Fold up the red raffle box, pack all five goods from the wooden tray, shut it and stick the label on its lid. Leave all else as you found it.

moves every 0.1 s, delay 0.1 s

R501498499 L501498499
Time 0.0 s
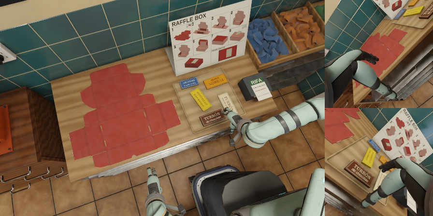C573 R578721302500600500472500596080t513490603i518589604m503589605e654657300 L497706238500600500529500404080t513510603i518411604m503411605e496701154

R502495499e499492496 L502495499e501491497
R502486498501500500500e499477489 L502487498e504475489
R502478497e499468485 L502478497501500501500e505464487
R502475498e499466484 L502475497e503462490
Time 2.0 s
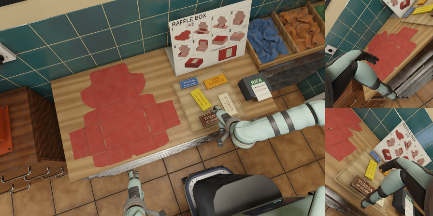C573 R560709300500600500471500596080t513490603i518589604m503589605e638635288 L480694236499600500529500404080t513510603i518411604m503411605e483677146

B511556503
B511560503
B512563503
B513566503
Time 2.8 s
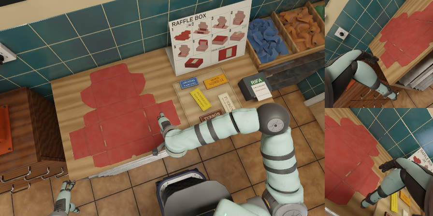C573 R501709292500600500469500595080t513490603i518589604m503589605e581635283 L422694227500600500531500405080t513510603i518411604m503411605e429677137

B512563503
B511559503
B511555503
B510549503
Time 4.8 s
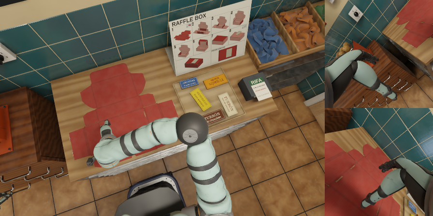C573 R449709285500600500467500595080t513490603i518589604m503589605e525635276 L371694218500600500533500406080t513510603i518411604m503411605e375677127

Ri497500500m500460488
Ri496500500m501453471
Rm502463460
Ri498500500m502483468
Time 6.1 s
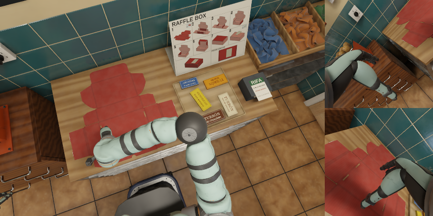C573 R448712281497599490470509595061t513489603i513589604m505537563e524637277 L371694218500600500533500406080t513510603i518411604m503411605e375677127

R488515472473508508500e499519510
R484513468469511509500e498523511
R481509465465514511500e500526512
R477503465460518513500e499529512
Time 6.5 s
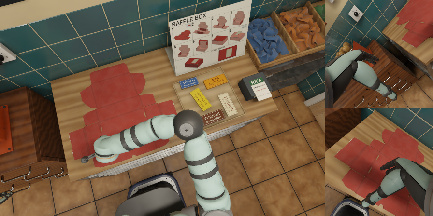C573 R440719266480583449481548586061t513489603i513589604m505537563e523648282 L371694218500600500533500406080t513510603i518411604m503411605e375677127

R472495468456522513500e501532512
R467487476453526513500e502537512
R465481487450531514500e502540511
R463475503447536514500e505542510
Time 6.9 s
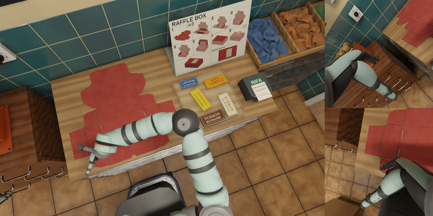C573 R427716253449539423490586550061t513489603i513589604m505537563e523658286 L371694218500600500533500406080t513510603i518411604m503411605e376677127

R463470523444540513500e506545508
R468469545443544514500e509548506
R478468566444548517500e513547504
R495470580450549518500e516542502
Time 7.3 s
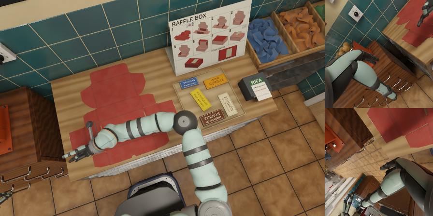C573 R408700268409466477473591470061t513489603i513589604m505537563e527680290 L371694218500600500533500406080t513510603i518411604m503411605e376677127

R514473586459549517500e519537501
R531473586466548517500
R546479586469547515500
R560487588467547514500e516527497
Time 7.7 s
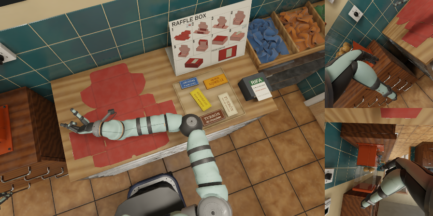C573 R413689304429455554431559458061t513489603i513589604m505537563e533690290 L371694218500600500533500406080t513510603i518411604m503411605e376677127

R571503588460548512500e512529495
R575524581453544509500e506527494
R569542563449536508500e501524493
R557551540448527508500e497520493
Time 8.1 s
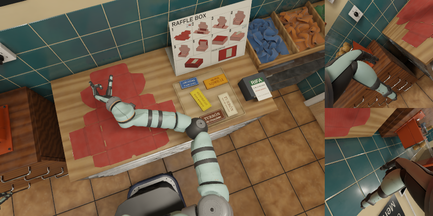C573 R444693343490498599405530491061t513489603i513589604m505537563e540701289 L371694217500600500533500406080t513510603i518411604m503411605e376677127

R545554521450519509500e496517493
R535551505452513511500e496515493
R527544495456509512500e496513494
R520538488460505512500e497512495
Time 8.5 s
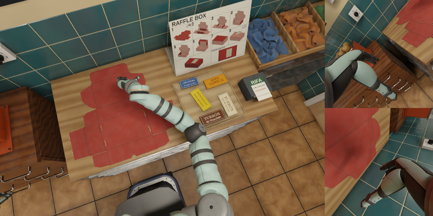C573 R465719354513569571401514504061t513489603i513589604m505537563e540709286 L371694218500600500533500406080t513510603i518411604m503411605e376677127

R515530484465502512500e497511495
R512522484470500512500e498509495
R509516485476500511500e498507496
R506511486481500509500e498506497
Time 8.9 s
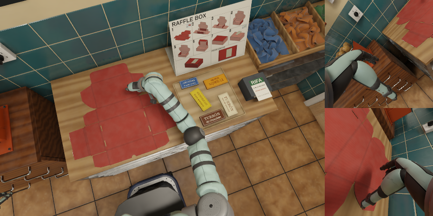C573 R472735345496598520400495504061t513489603i513589604m505537563e539715283 L371694218500600500533500406080t513510603i518411604m503411605e376677127

R505507489486499507500e498503498
R504503493491499505500e499502499
R502501496495500503500
hold
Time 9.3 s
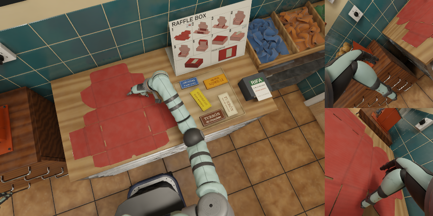C573 R473738341487599501401487505061t513489603i513589604m505537563e539717282 L371694218500600500533500406080t513510603i518411604m503411605e376677127

hold
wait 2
R502498499
R503497499
hold
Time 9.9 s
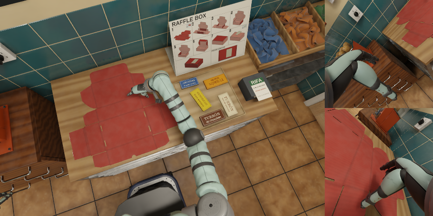C573 R473738341486599501401486505061t513489603i513589604m505537563e539717282 L371694218500600500533500406080t513510603i518411604m503411605e376677127

hold
R501498499
Lm500501500
Li498500500m500516499
Li496500500m500537488
Li496500500m501548468
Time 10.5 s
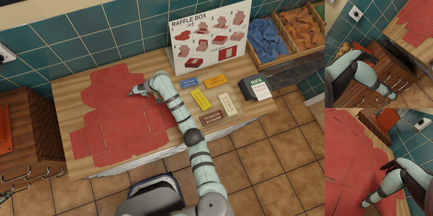C573 R473738340486599501401486505061t513489603i513589604m505537563e539717282 L371694218500600500533500406080t513510603i517411604m503414605e376677127

Li497500500m502537463
Lm501517472
hold
Lm500502494
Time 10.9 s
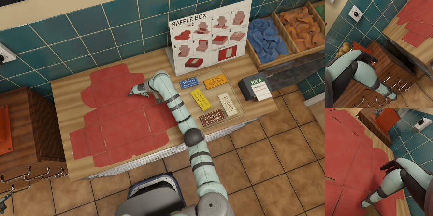C573 R473738340486599501401486505061t513489603i513589604m505537563e539717282 L371694218500600500533500406061t513510603i513411604m505462570e376677127

Lm500501495
L500498499
L496498499501499500500
L488498498503498500500e500509499
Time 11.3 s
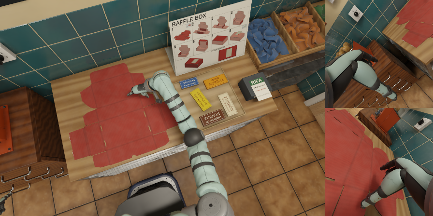C573 R473738340486599501401486505061t513489603i513589604m505537563e539717282 L370694218500600500533500406060t513511603i513411604m505464562e376678127

L480499497505498499500e499520501
L472502496507497498500e500526501
L466506497508497498500e500534505
L462513498508497497500e499542510
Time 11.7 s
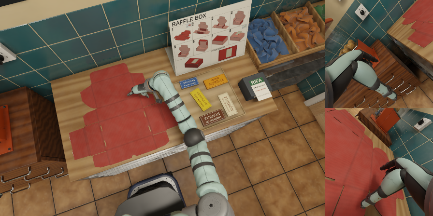C573 R473738340486599501401486505061t513489603i513589604m505537563e539717282 L362695217502600507536506407060t513511603i513411604m505464562e376685127

L461523502509498496500e500546515
L464533509509500495500e500550524
L469544520508502493500e500554536
L479553535507506492500e501554548
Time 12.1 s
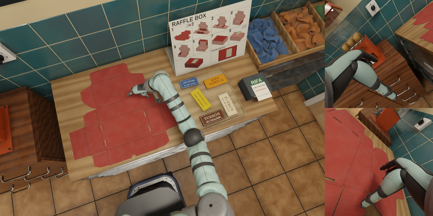C573 R473738340486599501401486505061t513489603i513589604m505537563e539717282 L345705219509598520539515409060t513511603i513411604m505464562e376705134

L493558551506511493500e503551559
L509558569505515494500e506545570
L528553584504519496500e509535579
L547544594503524498500e514525584
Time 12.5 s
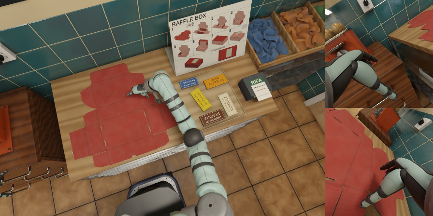C573 R473738340487599501401487505061t513489603i513589604m505537563e539717282 L341731242525593526526519405060t513511603i513411604m505464562e377727159

L563531598503527501500e518513587
L576517596503529505500e522502585
L584505589504530509500e525492580
L585495576504529511500e527484572
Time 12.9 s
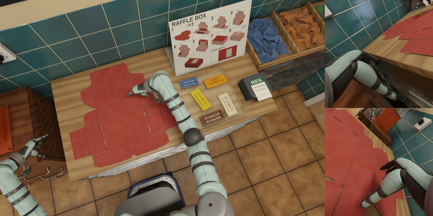C573 R473738341487599501401487505061t513489603i513589604m505537563e539717282 L372747289534593515480522405060t513511603i513411604m505464562e387732205

L581488563504527512500
L574485550504525513500
L564484537504522513500
L552485526504517511500
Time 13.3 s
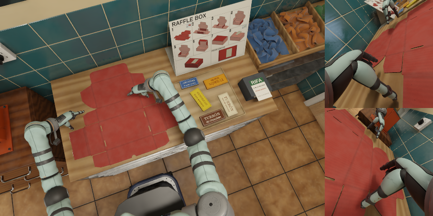C573 R474738341486599501401486505061t513489603i513589604m505537563e539717282 L402744313523597508444520420060t513511603i513411604m505464562e396725224

L538488517503512509500
L524491510502508506500
L511494504501504503500
hold
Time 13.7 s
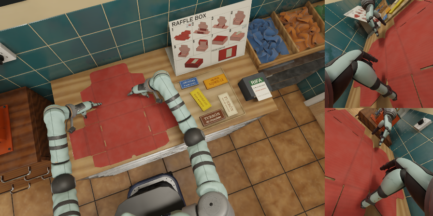C573 R474738341486599501401486505061t513489603i513589604m505537563e539717282 L419739322510599509426513434060t513511603i513411604m505464562e404717235

hold
hold
hold
hold
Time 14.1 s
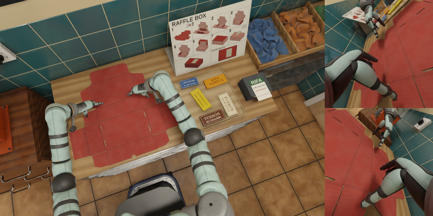C573 R474738341486599501401486505061t513489603i513589604m505537563e539717282 L419739322510599509425513435060t513511603i513411604m505464562e404717235

L501497497
hold
hold
hold
R501513499 L500514500
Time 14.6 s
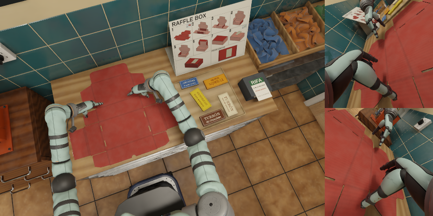C573 R474738341486599501401486505061t513489603i513589604m505537563e539717282 L419739322510599509425513435060t513511603i513411604m505464562e404718235

R501527500 L500528501501501500500
R500524500 L500524500
R500514498500501500500 L500514498500500500500
R502506491 L502506491
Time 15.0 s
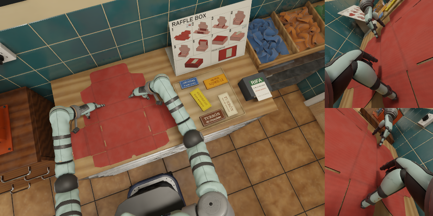C573 R474748341486599500401486506061t513489603i513589604m505537563e539720280 L419748322510599509425514435060t513511603i513411604m505464562e406720234

R504501484 L504501484
R505501481 L505501481
R505501481t503500500 L504501481
R505501482 L504501482t503500500
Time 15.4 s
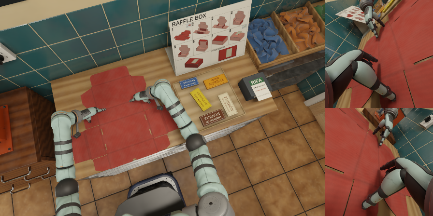C573 R475748335487599501401487506061t510489603i513589604m505537563e542725277 L421749316510599509425513435060t511511603i513411604m505464562e405725230

R506499483t505500500 L503499483
R512491490 L495491484t504500500
R520482498 L485483485t504500500
R533479502t501500500 L472480482t501500500
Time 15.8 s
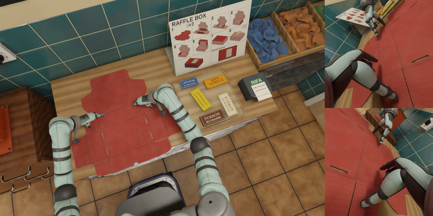C573 R479746330487599501401487506061t514489603i513589604m505537563e548729274 L420747309510599509425513435060t513510603i513411604m505464562e402729224

R541483503t499500500 L465482478t499500500
R528490501t498500500 L476489484
R509495500
hold
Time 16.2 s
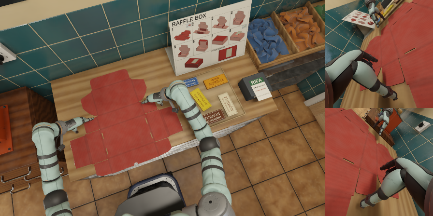C573 R492741331486599501401486506061t514489603i513589604m505537563e558727275 L409741303510599509425514435060t513511603i513411604m505464562e393727219

R500499500 L500498500
hold
hold
hold
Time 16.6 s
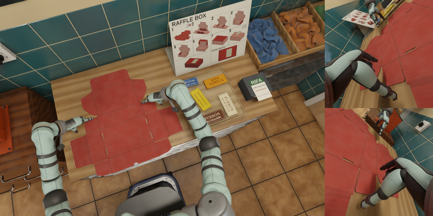C573 R492741331486599500401486506061t513489603i513589604m505537563e558727275 L408741303510599509425514435060t513510603i513411604m505464562e393727219

R500498498
hold
hold
R499505505500499500500t500508502i500498501e490501501 L500506502t500492501i500502501
R498513509500498500500t500511498i499492501 L499514504500499500500t500489498i500508501
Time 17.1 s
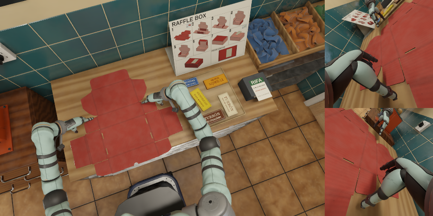C573 R492741331486599500401486506061t513489603i513589604m505537563e556727275 L408742303510599509425514435060t513510603i513411604m505464562e394727219

R498521506t500515493i500489496 L500522503t500486493i500511497
R499525501t500513488i500489493 L501525501t500486487i500512492
R500520499t500510488i500488486 L501519499t500489489i500509489
R500512498t500504493i500491490 L501511498t499496493i500508488
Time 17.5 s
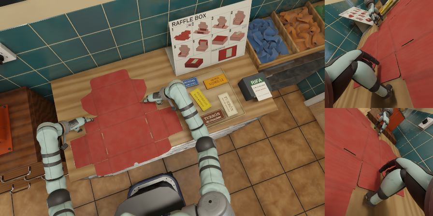C573 R491751334486599500401486504037t513506596i513575600m505537563e554730274 L408752305511599509426514435035t513493595i513426601m505464562e396731218

R497506498t500503497i500497494 L504506500t500498497i500503494
R494503498t501501500i500499500 L506503501i500503496e508503503
R493503498t502509499i501493499m500500498 L507503502t502497499i500499501
R494502498t502517496i502483494m500500497 L506502503t501494499i500504501m501500498
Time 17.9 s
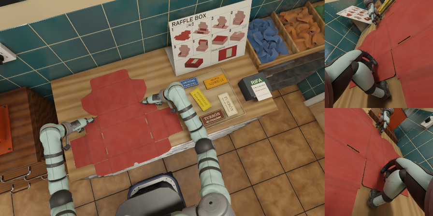C573 R490752333487599500401487504030t512510591i513569592m505537563e553730273 L409753304510599509426513435029t512489590i513431592m505464562e398731219

R495500498i502485494 L505500502t502487498i501509500m501500497
R494496498t502500500i499506501m500500501 L506497502t503483496i502514497
R490489497t504498500 L509490503t503482496i501512497m500500497
R487483495i498512503 L513483504t504500499i499493499m500500503
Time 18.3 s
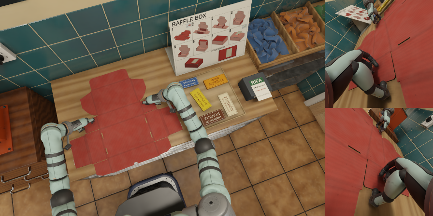C573 R489752333487599500401487504025t509510592i514560590m505537561e552729274 L410753305509599508425513435023t509488591i514441592m506464559e398731220

R487479492t506504497m500500501 L515479503
R487480492t507508497 L516480502t507500498
R485483493t509510495 L516483503
R489488495 L511488503t507495497i500499500
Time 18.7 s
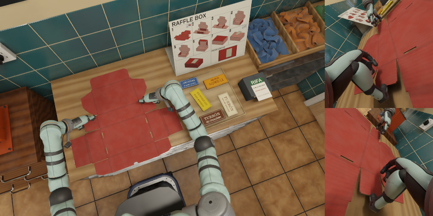C573 R486745332487599500401487504034t509505593i513568591m505537562e552727276 L413746306510599509425513435032t509493592i513433591m506464562e398729221

R513496504t500501499 L486497495t501499499
R533506511 L468507488t499500500
R525517507t497497501e506506495 L478517490t498501500
R507524501 L495523496
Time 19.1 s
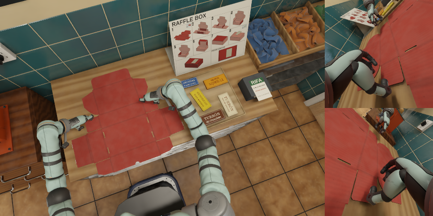C573 R490744334486599500401486504026t515513590i513568591m505537562e554727276 L409745305510599509426514435027t515488590i513432591m506464562e395728220

R497518498 L504518500
R492507496 L507508502
R485500493 L515500504
R479496490 L522494507e512501509
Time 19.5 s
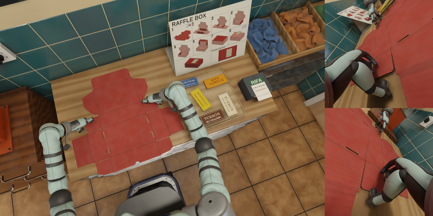C573 R489752333486599500401486505028t513511590i513568591m505537562e552730273 L410753305511599509426514435028t513489590i513432591m506464562e398731219

R480484491 L520483507e509497511
R483473493 L517473505e503492511
R480472492 L521472505
R475477489 L526478507
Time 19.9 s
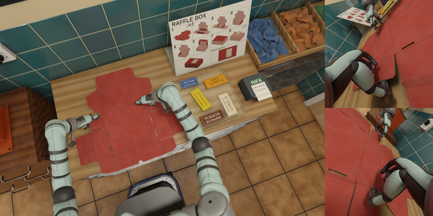C573 R480744330487599500401487505028t513511591i513568591m505537562e548727276 L419745308510599509426514434028t513489590i513432591m506464562e400729224

R473487488 L528487509
R474495489500500501500 L529495509
R477502491500500503500 L527503509502499498500t501500500
R480506492500500505500 L525508508503499496500
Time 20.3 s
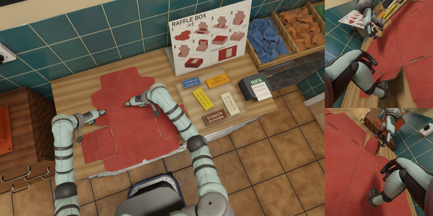C573 R469740326486599500401486505028t513511591i513568591m505537562e543726276 L429740312510599509426513435029t512489590i513432591m506464562e404727228

R484508493501500507500 L520510505504500495500t502499500
R489510495501500508500 L520516504506500493500t505497500
R494511498500500509500 L520518505506500492500t508496500
R498509500500500510500 L520518506506500492500t511494500
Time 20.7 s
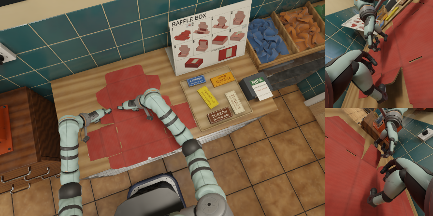C573 R460744322478597501403478504028t513511591i513568591m505537562e539730272 L434742313516598515427522435032t505493591i513432591m506464562e408730227

R502505501500500508500 L514513504506500494500t512494499
R502501499500500505500e496505493 L508505500505499495500t510494499
R500498497500500503500
L504500497501500498500t508495498
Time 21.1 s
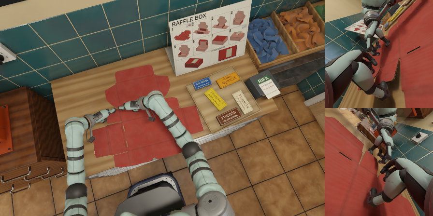C573 R460747323467594501406467504028t513511591i513568591m505537562e539734269 L439747316524595522429532437029t511490591i513432591m506464563e412735224

L505501499
R504498501 L505500500499499500500
R508489502500500495500 L502492499497499503500t506498499e489491504
R513480504500500491500 L495483496494500507500
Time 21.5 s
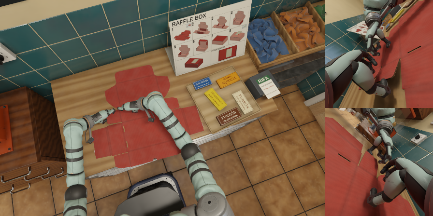C573 R459746323467594501406467504028t513511591i513568591m505537562e539733270 L438746315525595521429532437025t515486590i513432591m506464563e409733225

R520475507500500489500 L483477492493500508500t503501500
R527473510500500489500 L473474489493500508500t498502501
R529470510500500491500 L469470488494500506500t495503501
R527470509499500494500 L471469488496500504500t494503501
